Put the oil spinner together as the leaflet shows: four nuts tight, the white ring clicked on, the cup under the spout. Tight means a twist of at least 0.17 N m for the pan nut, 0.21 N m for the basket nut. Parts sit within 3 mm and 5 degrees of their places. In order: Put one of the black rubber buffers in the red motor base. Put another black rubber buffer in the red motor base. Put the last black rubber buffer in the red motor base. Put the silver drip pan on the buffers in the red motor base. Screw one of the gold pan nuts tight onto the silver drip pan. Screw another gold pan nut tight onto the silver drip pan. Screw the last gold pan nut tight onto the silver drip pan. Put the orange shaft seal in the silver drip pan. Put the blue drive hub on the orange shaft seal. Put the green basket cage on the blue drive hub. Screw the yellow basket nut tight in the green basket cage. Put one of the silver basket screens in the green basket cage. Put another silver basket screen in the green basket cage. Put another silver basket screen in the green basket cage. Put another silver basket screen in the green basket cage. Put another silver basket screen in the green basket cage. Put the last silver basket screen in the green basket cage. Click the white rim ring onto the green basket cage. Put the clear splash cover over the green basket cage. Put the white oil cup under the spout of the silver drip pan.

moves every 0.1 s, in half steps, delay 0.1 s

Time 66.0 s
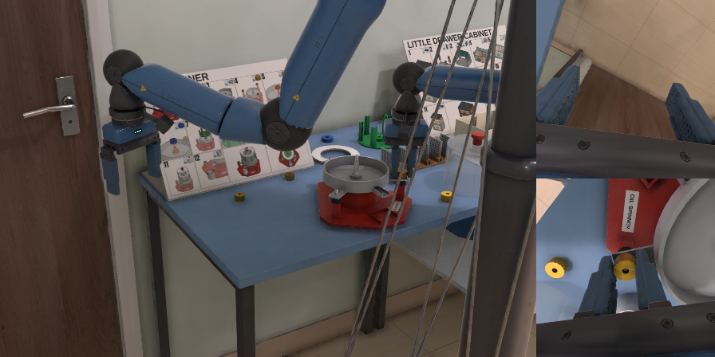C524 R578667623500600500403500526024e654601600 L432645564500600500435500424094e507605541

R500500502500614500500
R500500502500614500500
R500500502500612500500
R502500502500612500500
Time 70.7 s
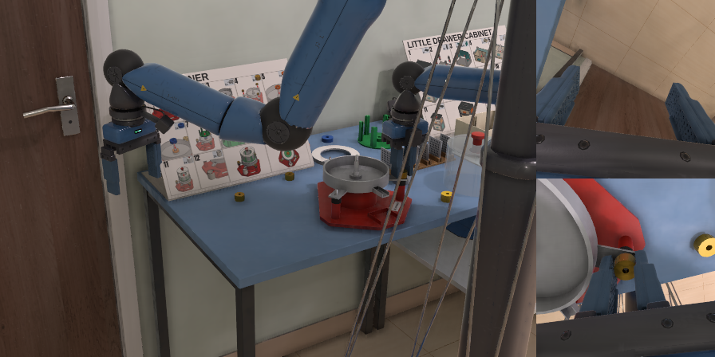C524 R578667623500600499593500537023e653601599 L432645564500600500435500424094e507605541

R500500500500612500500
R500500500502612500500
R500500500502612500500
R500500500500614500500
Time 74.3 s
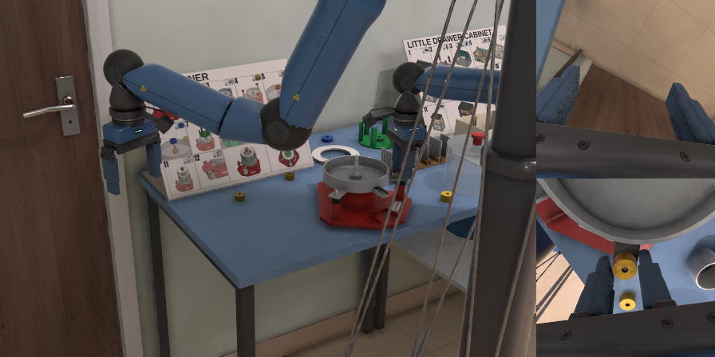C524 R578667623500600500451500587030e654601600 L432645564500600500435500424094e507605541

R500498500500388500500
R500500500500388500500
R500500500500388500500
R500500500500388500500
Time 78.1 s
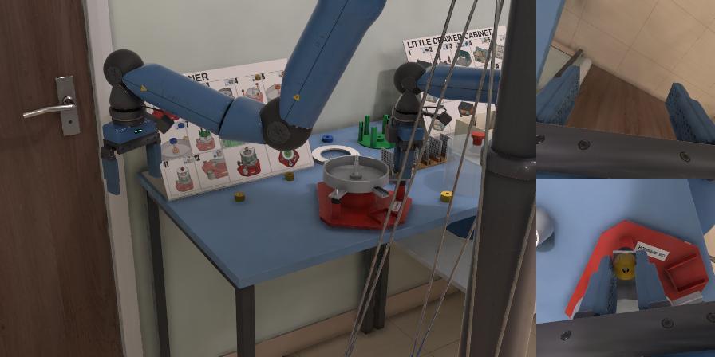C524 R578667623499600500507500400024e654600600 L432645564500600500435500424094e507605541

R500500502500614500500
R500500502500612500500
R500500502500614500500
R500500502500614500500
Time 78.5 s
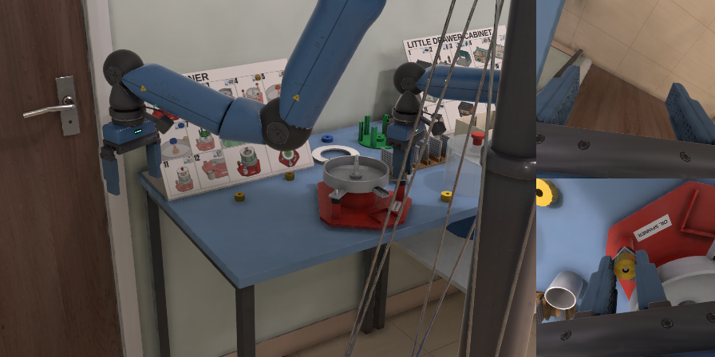C524 R578667623500600501429500429024e654600600 L432645564500600500435500424094e507605541

R500500502500612500500
R500500502500612500500
R500500502500614500500
R500500502500614500500
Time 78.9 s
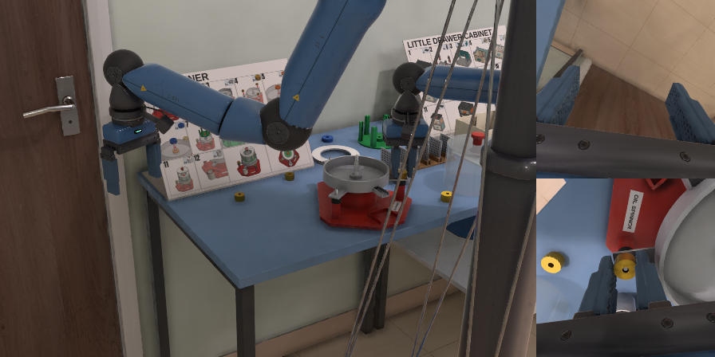C524 R578667623501600501402500518024e654601600 L432645564500600500435500424094e507605541

R500500502500614500500
R500500502500614500500
R500500502500606500500
R500500502500566500500
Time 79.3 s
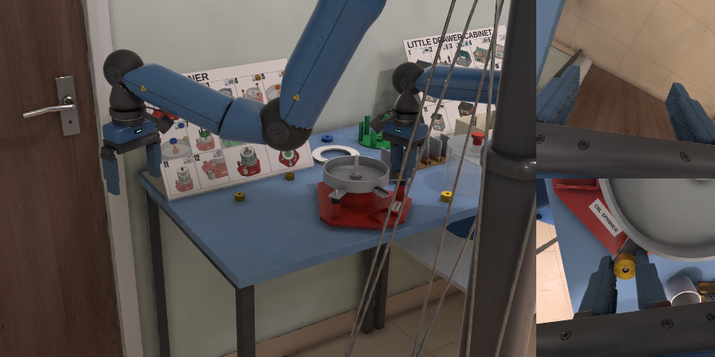C524 R578667623501600500441500581024e653601600 L432645564500600500435500424094e507605541

hold
hold
hold
R500500500502544500500
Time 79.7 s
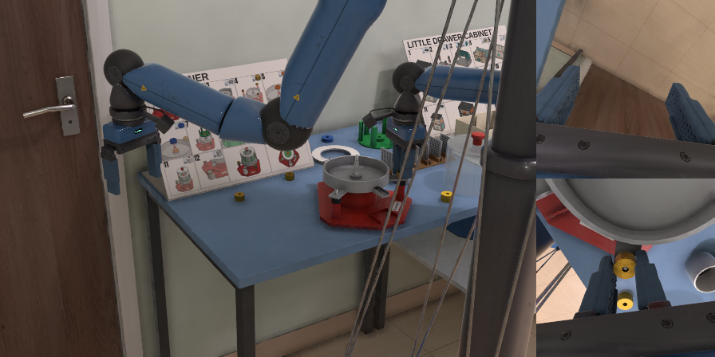C524 R578667623501600500467501594024e653601600 L433644564500600500435500424094e507605541

R500500500502578500500
R500500502500556500500
hold
R500500502500506502500
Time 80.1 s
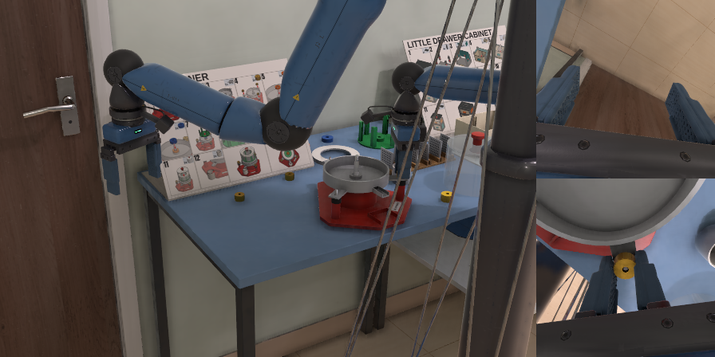C524 R578667623501600500502500600023e653601600 L432645564500600500435500424094e507605541

hold
hold
R500500500500502500514
R500500500500502500509
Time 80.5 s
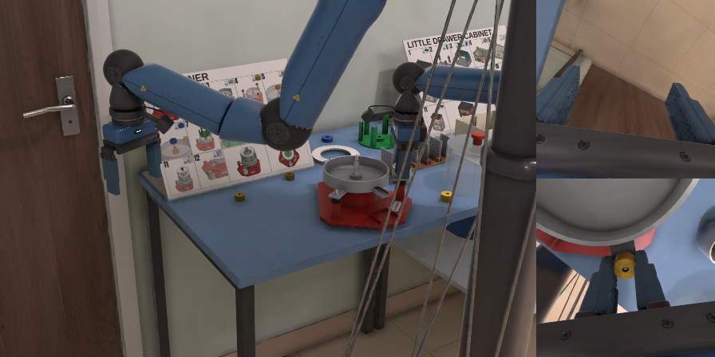C524 R578667623500600500503500600023e654601600 L432645564500600500435500424094e507605541

hold
hold
hold
hold
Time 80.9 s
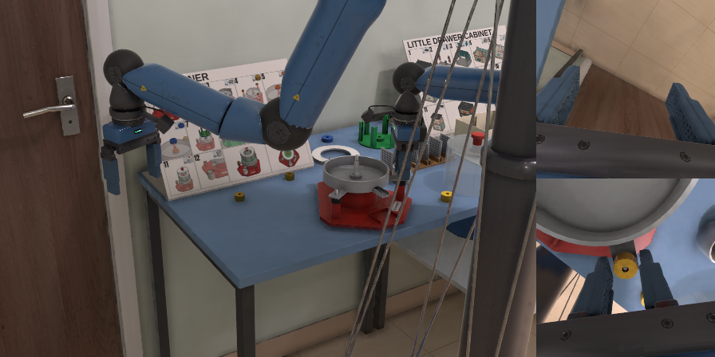C524 R578667623500600500504500600032e654601600 L432645564500600500435500424094e507605541

R500496500
R500484500
R498470502500498500500
R488462513500486500500
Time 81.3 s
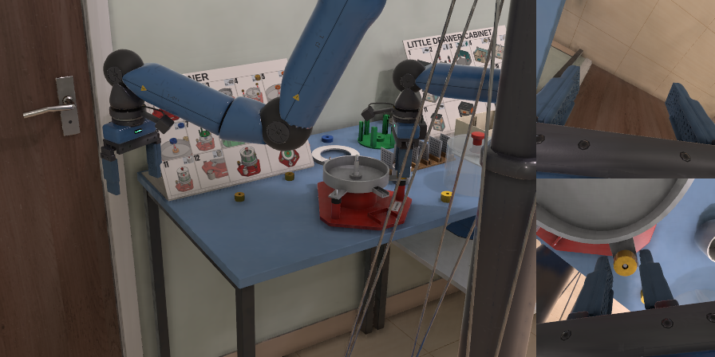C524 R578665623500600500504500600032e654601600 L432645564500600500435500424094e507605541

R474458524500470498505
R454460538500448498500
R435468552502428500500
R424480560502416498500
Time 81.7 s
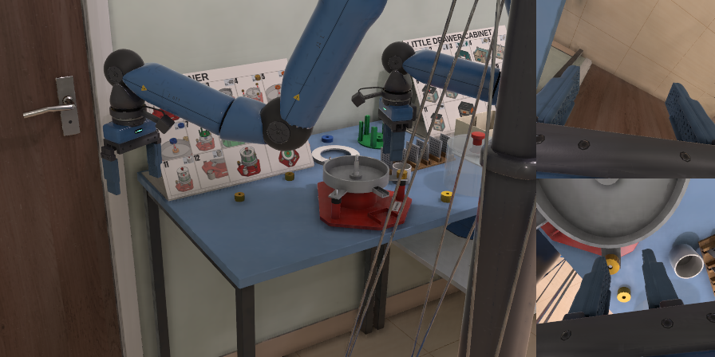C524 R570656629501600500474500597037e646604599 L433644564500600500435500424094e507605541

R420488561500412498500
R421498556500412500500
R422510550502412500500
R421520546502412500500
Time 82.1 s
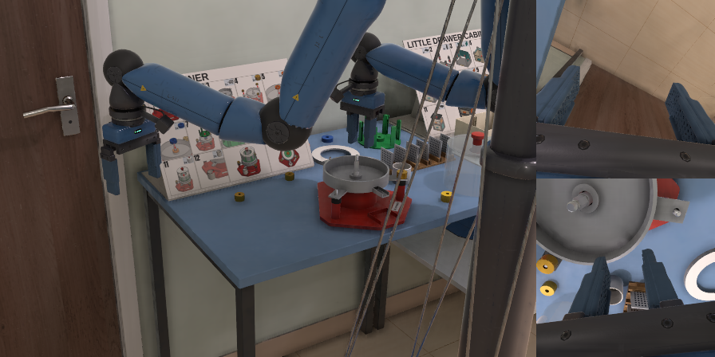C524 R553655642501600501420500560037e625611606 L432645564500600500435500424094e507605541

R421526542500412500500
R420534540500412500500
R418540537500412502500
R419546532498414502500
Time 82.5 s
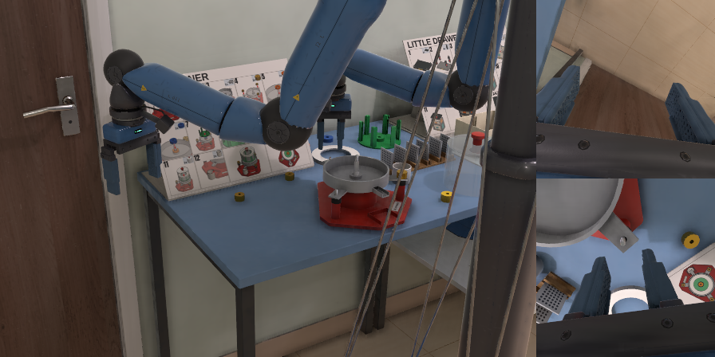C524 R535662651501600502400501497037e608612614 L432645564500600500435500424094e507605541

R420552528498414500500
R427554523500418500500
R434550519500428500500
R453538511500448500500
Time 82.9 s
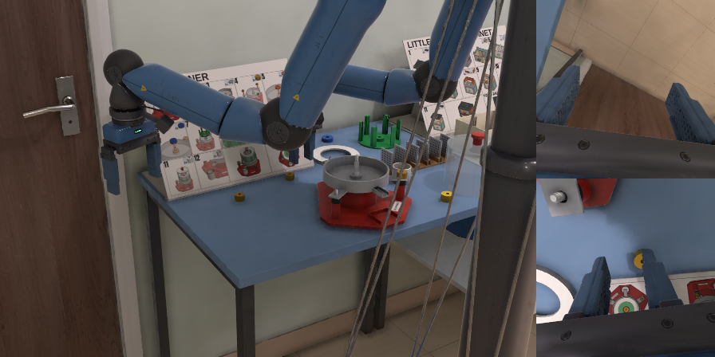C524 R518673657501600500421501439037e592609622 L432645564500600500435500424094e507605541

R471524506498468502500
R488510502500484502500
hold
hold
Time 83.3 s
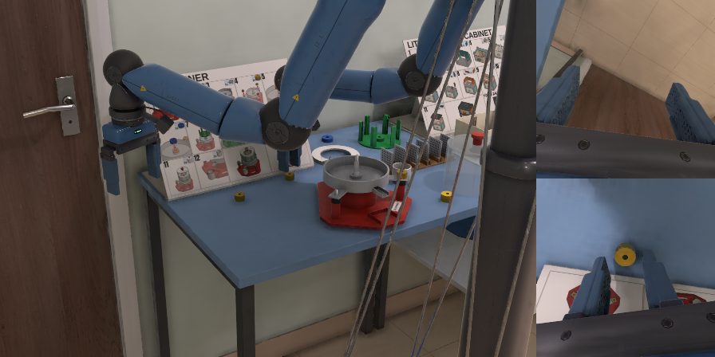C524 R513678659501600500436501423037e584607625 L432645564500600500435500424094e507605541

hold
R500516500
R500530500498502500500
R500532500
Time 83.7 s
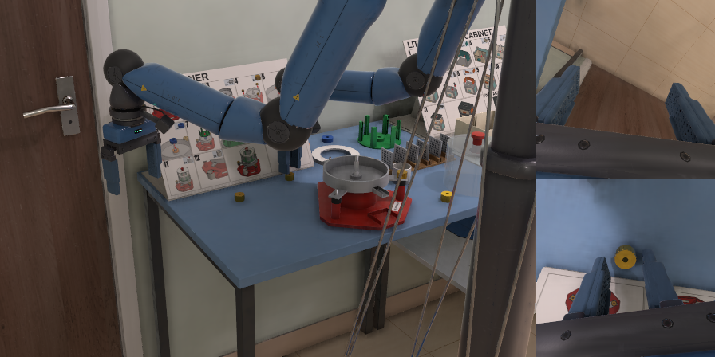C524 R513680659500600500436500423037e584607625 L432645564500600500435500424094e507605541

R500530500
R502518500
R502506500
hold
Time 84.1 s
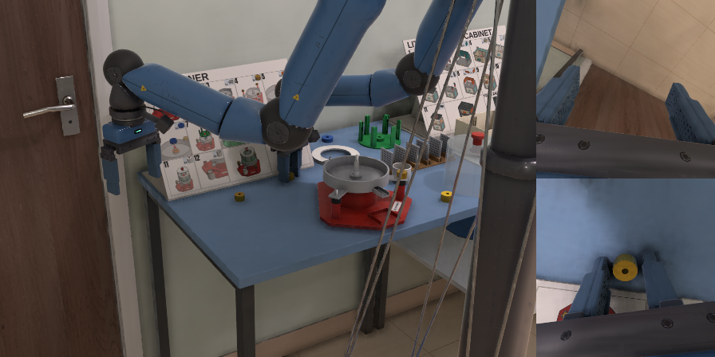C524 R513686659500600500435500424037e583606626 L432645564500600500435500424094e507605541

R500500500500500500464
hold
hold
hold
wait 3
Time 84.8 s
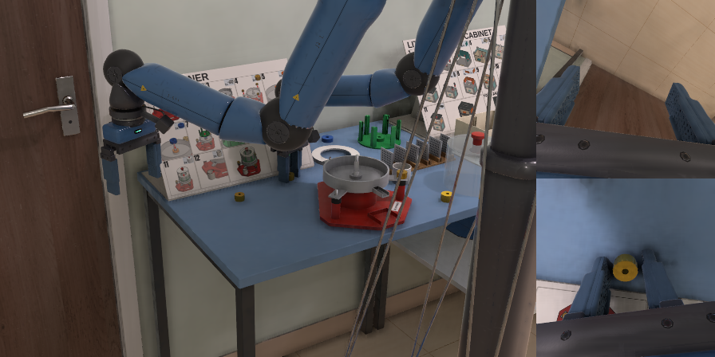C524 R513686659500600500435500424037e583606626 L432645564500600500435500424094e507605541

hold
hold
hold
R502486500500498500500
R504472499500492500500
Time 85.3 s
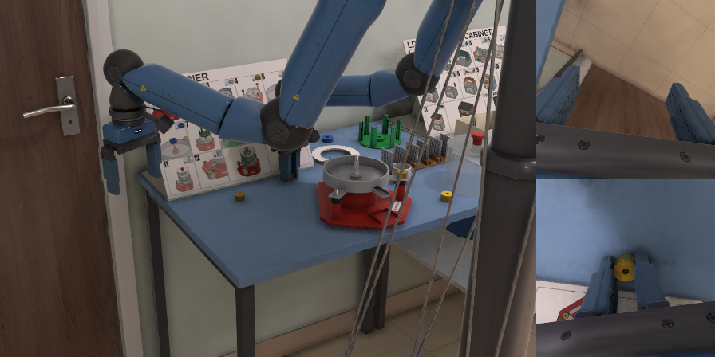C524 R513686659500600500435500424023e583606626 L432645564500600500435500424094e507605541

R507464496500476500500
R515458493500456500500
R520454490500438500500
R526454487500424500500
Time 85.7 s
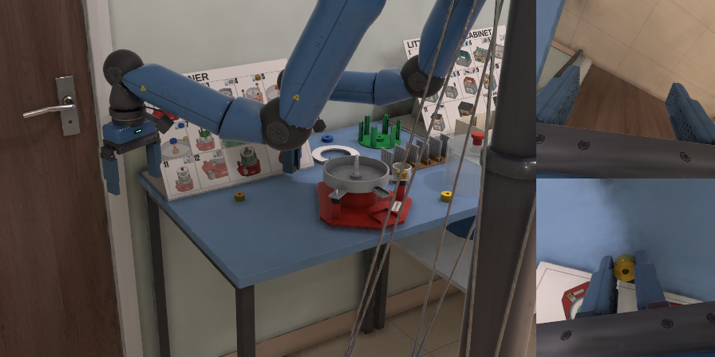C524 R514678658500600500451500413023e586608624 L432645564500600500435500424094e507605541

R528456486500418500500
R529460484500418500500
R531464484500416498500
R533466483502416498500
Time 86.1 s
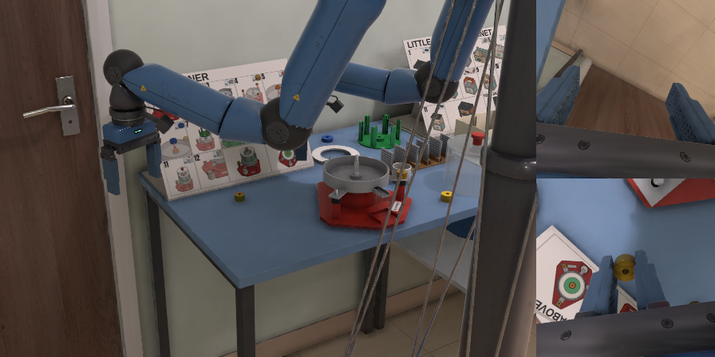C524 R520668655499600500508500400023e593610621 L432645564500600500435500424094e507605541

R533470483500416500500
R535474481500416500500
R535478481500416500500
R537480480500418498500
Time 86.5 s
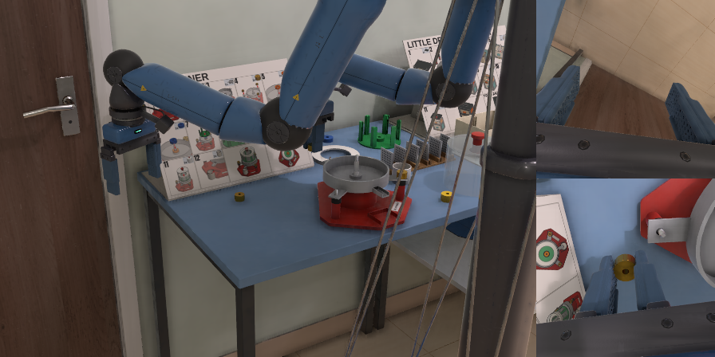C524 R528662651500600500567500425023e600611618 L432645564500600500435500424094e507605541

R535484481500424498500
R531488484500434500500
R522492487500452500500
R515496493500470500500
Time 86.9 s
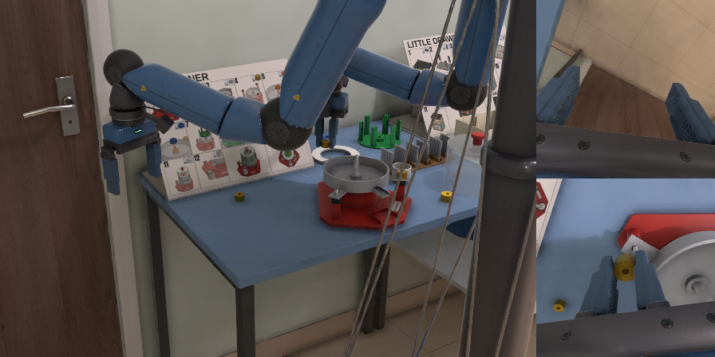C524 R535658647500600500596500474023e607612614 L432645564500600500435500424094e507605541

R507498496500486500500
hold
hold
R500516500
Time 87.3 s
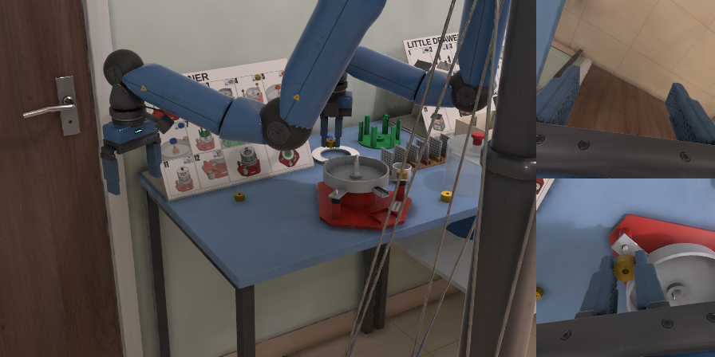C524 R537657646500600500599500487023e609612614 L432645564500600500435500424094e507605541

R500532500502500500500
R500534500
R500528500
R500524500
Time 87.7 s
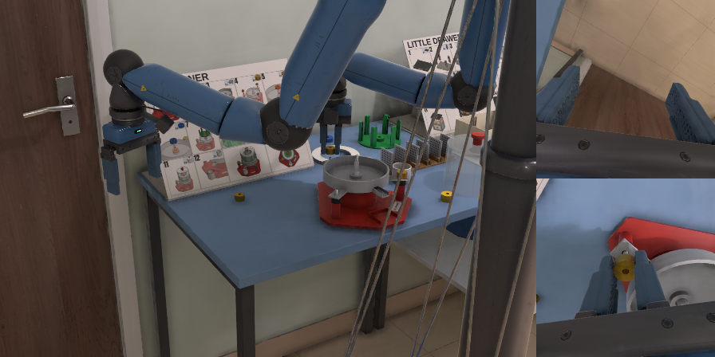C524 R537663646500600501599500487023e610612613 L432645564500600500435500424094e507605541

R500520500
R500512500
hold
hold
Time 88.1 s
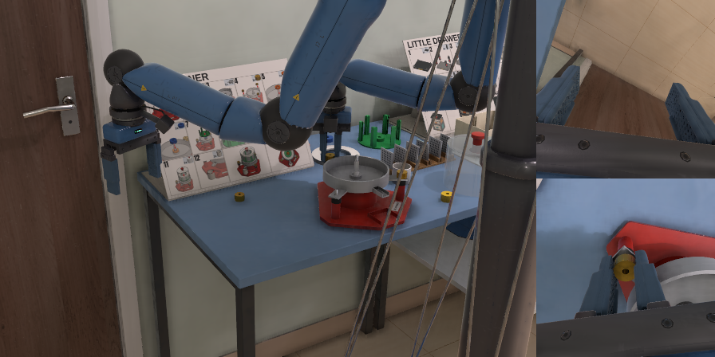C524 R537667646501600501599500487023e610612613 L433644564500600500435500424094e507605541

R500500500500548500500
R500500500500596500500
R500500500500612500500
R500500500500614500500
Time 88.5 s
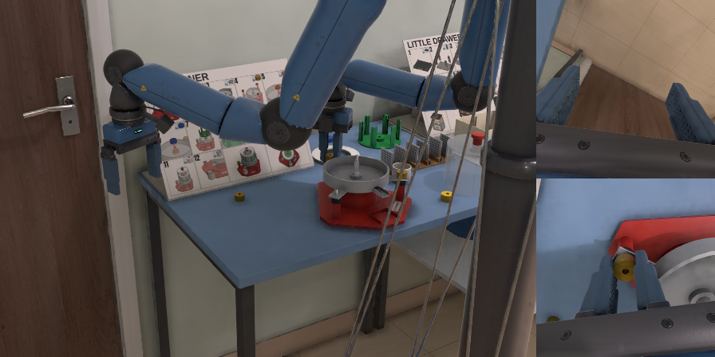C524 R537667646501600501588500453023e610612613 L432645564500600500435500424094e507605541

R500500500500614500500
R500500500500614500500
R500502500500614500500
R500502500500614500500
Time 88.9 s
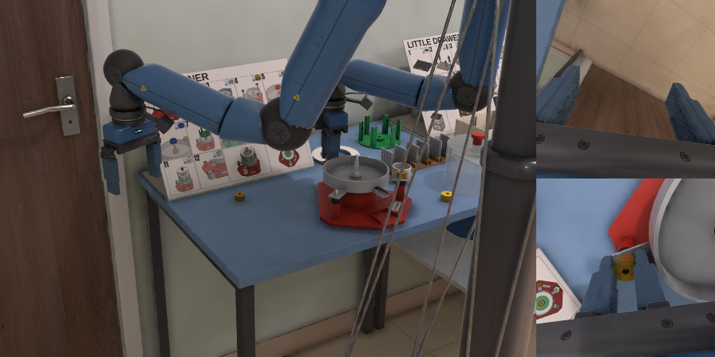C524 R537667646501600500522500402023e609612613 L432645564500600500435500424094e507605541

R500502500500614500500
R500502500500614500500
R500502500500614500500
R500502500500612500500
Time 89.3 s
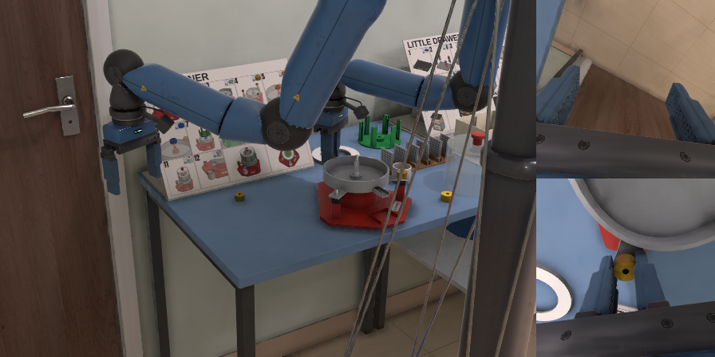C524 R537667646501600499440500420023e609612614 L432645564500600500435500424094e507605541

R500502500500614500500
R500502500500614500500
R500502500500614500500
R500502500500614500500
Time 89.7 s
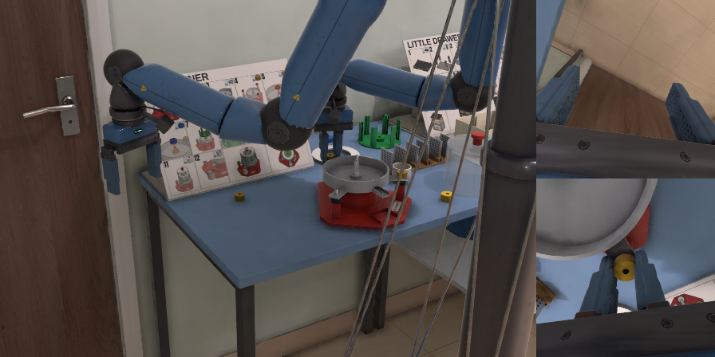C524 R537667646500600499400500494023e610612613 L433645564500600500435500424094e507605541

R500502500500614500500
R500502500500614500500
R500502500500614500500
R500502500500614500500
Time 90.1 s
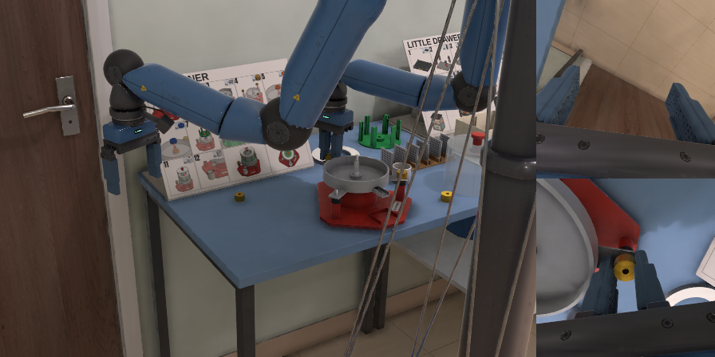C524 R537667646499600499431500572023e610612613 L433645564500600500435500424094e507605541

R500502500500614500500
R500502500500606500515
R500502500500566500507
R500502500500522500500
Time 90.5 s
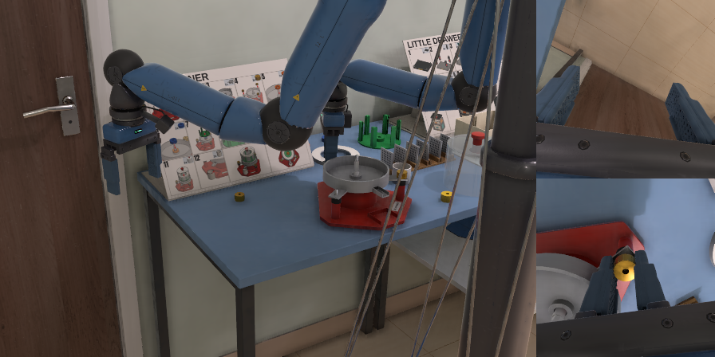C524 R537667646499600500508500600023e610612613 L433645564500600500435500424094e507605541

hold
hold
hold
hold
